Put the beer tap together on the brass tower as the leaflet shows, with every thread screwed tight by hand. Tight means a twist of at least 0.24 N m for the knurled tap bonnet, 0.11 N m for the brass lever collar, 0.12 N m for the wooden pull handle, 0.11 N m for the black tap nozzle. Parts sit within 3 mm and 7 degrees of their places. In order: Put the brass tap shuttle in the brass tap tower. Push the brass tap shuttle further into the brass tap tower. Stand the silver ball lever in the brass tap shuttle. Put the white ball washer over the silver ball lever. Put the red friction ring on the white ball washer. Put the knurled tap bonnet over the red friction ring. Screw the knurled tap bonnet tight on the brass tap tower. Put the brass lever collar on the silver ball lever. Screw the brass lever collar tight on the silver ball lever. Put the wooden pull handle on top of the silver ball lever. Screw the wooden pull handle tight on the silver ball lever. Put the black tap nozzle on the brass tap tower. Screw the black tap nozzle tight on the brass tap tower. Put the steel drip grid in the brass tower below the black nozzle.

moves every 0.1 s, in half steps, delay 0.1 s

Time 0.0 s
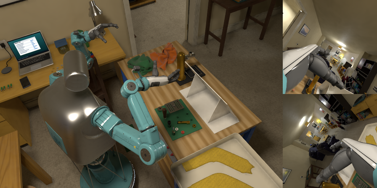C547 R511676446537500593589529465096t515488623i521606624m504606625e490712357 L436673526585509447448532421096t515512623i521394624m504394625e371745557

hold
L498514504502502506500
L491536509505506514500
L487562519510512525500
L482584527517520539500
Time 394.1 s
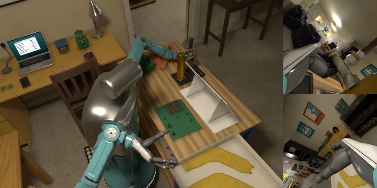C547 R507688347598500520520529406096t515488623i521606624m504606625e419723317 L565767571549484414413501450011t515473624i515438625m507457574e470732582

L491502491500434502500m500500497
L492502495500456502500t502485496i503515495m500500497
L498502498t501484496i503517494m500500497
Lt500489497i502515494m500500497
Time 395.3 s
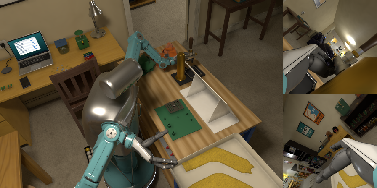C547 R507688347598500520520529406096t515488623i521606624m504606625e419723317 L564768571581485444443500418009t516471624i516437625m507456568e465725582

hold
Lt500502499
Lt500501500
Li500498500m500500502
Lt499501501i500497500
Lt499501501m500499503
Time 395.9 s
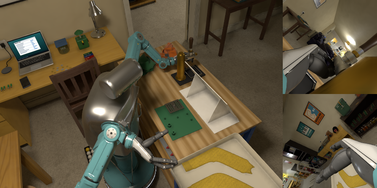C547 R507688347598500520520529406096t515488623i521606624m504606625e419723317 L564768571581485444443500418013t516473623i516435625m507456568e466725582

Lm500500502
Lt499501500i499499500m500500502
Lm499500502
Lt500501500m499500502
hold
L500500500500506498500m500500502
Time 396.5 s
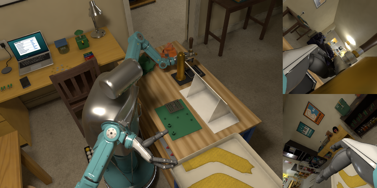C547 R507688347598500520520529406096t515488623i521606624m504606625e419723317 L564768571581485444443500418016t515475624i515431625m506456572e466725582

L506498504500536498500e512502499
L511498509500568498500e532512496
L509502509500564502500e534520496
L504506504500534504500
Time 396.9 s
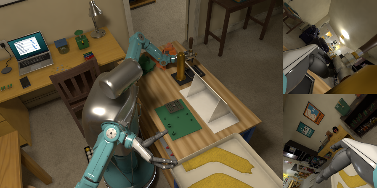C547 R507688347598500520520529406096t515488623i521606624m504606625e419723317 L565767571565484425425501434017t515475624i515431625m506456574e469727582

L500500500
hold
hold
Lt500498500i500502500
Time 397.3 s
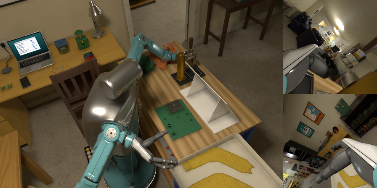C547 R507688347598500520520529406096t515488623i521606624m504606625e419723317 L565768571553484417416500446017t515475624i515431625m506456574e471729582

Lt500492500i500507500
Lt500498500i500503500
Lt501489498i502510498m500500498
L500500500500498500500t502481494i503517494m500500497
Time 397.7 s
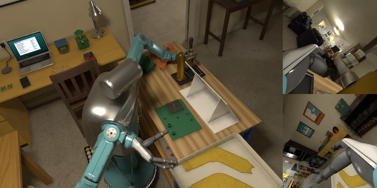C547 R507688347598500520520529406096t515488623i521606624m504606625e419723317 L565768571553484417416500446011t515472625i515435625m506456574e471729582

Lt503473490i504523490m500500497
L500500502500492500500i503520491m500500497
L498500502500486500500t502474490i503521491m500500497
L496500502500476500500m500500497
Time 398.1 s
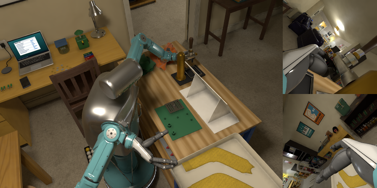C547 R507688347598500520519529406096t515488623i521606624m504606625e419723317 L565768570555484418417500444005t516469624i517440623m506456571e471728582

L494500502500466500500m500500497
L494500500500460500500m500500497
L494502500500462500500
L496502502500476500500t502477491i504523490m500500497
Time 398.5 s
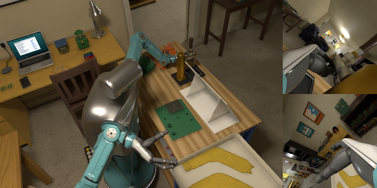C547 R507688347598500520519529406096t515488623i521606624m504606625e419723317 L565767570571484432431500428004t516467623i516439624m506456567e469724582

hold
L500500506500496500500
Lm500499498
hold
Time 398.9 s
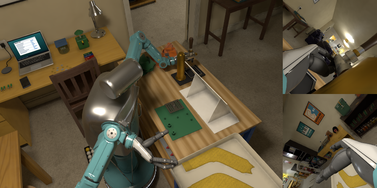C547 R508688347598500520519529406096t515488623i521606624m504606625e419723317 L565769570578485439438499421005t520467623i525439625m506456564e469724582

Lt499488497i495516494m500500499
L500496504t500499500i499500500m500501501
L500498502t500501500i501499500
L500500500502500498500t500501499i502498500
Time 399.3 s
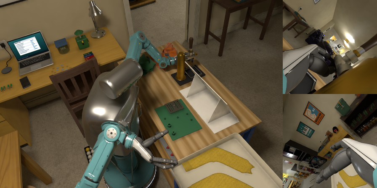C547 R507688347598500520520529406096t515488623i521606624m504606625e419723317 L565768570578485440439499421007t519469624i524439625m506456564e469724582

L500502502i502498500
L493502508500502500500t500501500m500500501
L485502513t498504500i499495500m500500504
L476504520500502500500t498504500i498495500
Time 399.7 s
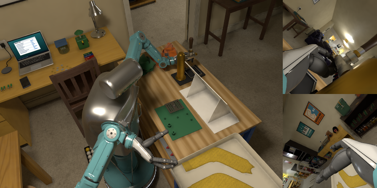C547 R507688347598500520520529406096t515488623i521606624m504606625e419723317 L564769571578485439438500421011t519472624i526436625m506456565e469724582

L468506524502500500500
L462508529504498504500i496498500m500500503
L451508537509494513500t498501501i495500501m500500504
L437510540520486528500i494500500m500500505
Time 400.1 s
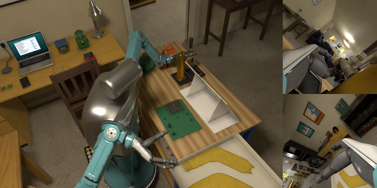C547 R507688347598500520520529406096t515488623i521606624m504606625e419723317 L557770577579488439439500421016t518475623i523431625m506456569e468721581

L427512539527480540500t498500501i496500500
L425512537529480544500i497499500m500500503
L438514530523484538500t499500500i497499500
L454512523514488525500
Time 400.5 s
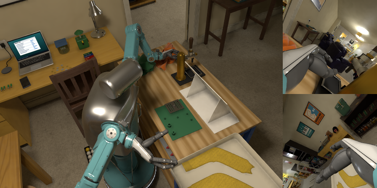C547 R507688347598499520519529406096t515488623i521606624m504606625e419723317 L542774586585521451450500413017t516475625i517431626m506456574e464704576

L473508514507494515500
hold
hold
L500500500
